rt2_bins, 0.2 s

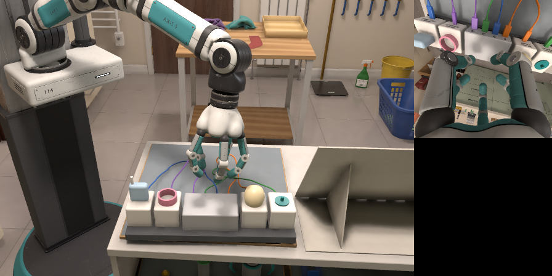R 777 71 1034, 8 -24 -97, 100 7 6, 57, tips 0 -37 147, 35 -12 147, 22 30 146, -21 30 147, -35 -11 147. Base. Camera 1299 -414 1560, -64 56 -53, 67 75 0

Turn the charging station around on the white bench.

0 131 123 125 144 132 116 156 128 127 128 129 128 128 129 130 128 127 129 128 127 127 128 128 128 128
